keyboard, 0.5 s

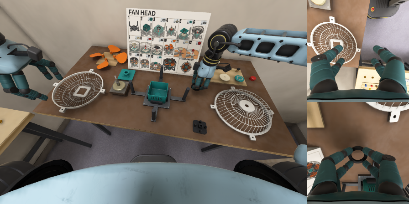R 223 389 353, 0 100 0, -17 0 -99, 21, tips 19 -19 130, 19 18 130, -19 19 130, -19 -19 130. L -348 249 222, 0 100 0, -5 0 -100, 69, tips 18 42 131, 19 -42 131, -19 -43 131, -19 42 131. Base. Head 0 57. Camera 445, 0 84 54, 100 0 0

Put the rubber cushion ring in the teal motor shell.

R> a104 r41 w3 x15 thumb 0 2 0 index 0 -2 0 middle 0 -3 0 ring 0 3 0
